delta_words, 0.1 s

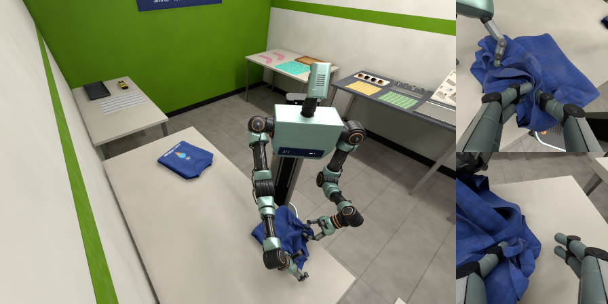R 327 1063 378, 61 77 16, 37 -11 -92, 73, tips 0 -46 146, 12 44 147, -12 44 147. L 390 1008 515, -70 72 4, -14 -19 97, 0, tips 0 8 143, 12 -7 145, -12 -9 146. Base. Camera 1895, 0 67 75, 100 0 0

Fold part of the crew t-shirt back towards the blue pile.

R right 1 down 1 away 1 tipaway 1 ccw 1 close 1t500500500i500500500m500500500 L right 0t500491496i500507497m500508497 B500500500
